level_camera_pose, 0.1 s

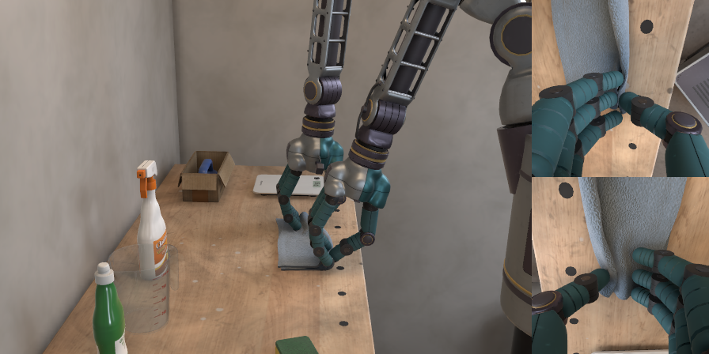R 110 667 1584, -9 100 0, -100 -9 -4, 36, tips 0 -32 231, 37 31 234, 0 32 234, -37 32 234. L 152 657 1355, -29 96 5, 96 29 -4, 1, tips 0 13 229, 37 -8 232, 0 -17 236, -37 -8 232. Camera 699, 0 33 94, 100 0 0
R528667646491600500400491496036t500500500i500500500m500500500r500500500 L538664589471596505596529496001t500500500i500500500m500500500r500500500

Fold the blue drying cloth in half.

R528667646491600500400491496037t500499500r500501500 L538664589471596505596529496000t500493497m500509496r500499500
